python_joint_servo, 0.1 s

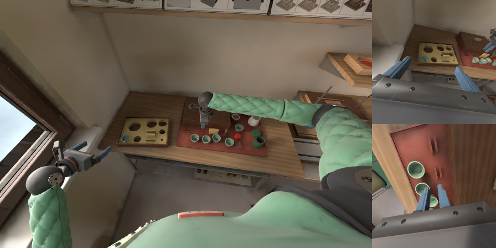R joints 49 51 -75 109 60 -81 -14, 659 -249 127, 0 0 -100, 94 -33 0, 20. L joints -20 12 15 141 43 -67 -23, 531 295 287, 78 -37 -50, -43 -90 0, 110. Torso joints 914. Base. Head -13 52. Camera 132 -19 866, 60 -14 -79, -22 -97 0
right.servo_j([0.861, 0.890, -1.313, 1.898, 1.054, -1.419, -0.241])
right.gripper.move(0.020)
left.servo_j([-0.351, 0.207, 0.257, 2.459, 0.748, -1.166, -0.409])
left.gripper.move(0.110)
torso.move(0.914)
base.move(0.000, 0.000, 0.000)
head.move(-0.226, 0.909)

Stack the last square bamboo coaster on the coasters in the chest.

right.servo_j([0.848, 0.966, -1.307, 1.902, 1.075, -1.377, -0.289])
left.servo_j([-0.350, 0.207, 0.258, 2.459, 0.747, -1.167, -0.408])
head.move(-0.224, 0.908)
